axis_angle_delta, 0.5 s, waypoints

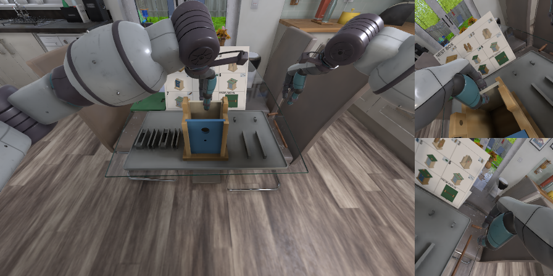R 792 -325 153, 0 0 -100, 100 1 0, 12, tips 22 35 153, 23 81 154, 9 54 93. L 716 3 176, 0 0 -100, -100 -1 0, 5, tips 22 -45 153, 30 -70 154, 6 -70 155. Base. Head 0 46. Camera 259 0 469, 70 0 -72, 0 -100 0

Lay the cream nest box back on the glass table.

right position: 0.0 0.0 0.0; rotation: -0.87 0.26 -0.42 0.6; gripper: 1.3; thumb: 0.0 0.0 0.0; index: 0.0 0.1 0.0; middle: 0.0 0.0 0.0
left position: 0.0 0.0 4.4; gripper: 0.0; thumb: 0.2 -1.7 -0.6; index: -0.1 1.2 -0.5; middle: 0.0 0.8 -0.4
base: 0.0 0.0 0.0
head: 0.4 -0.3
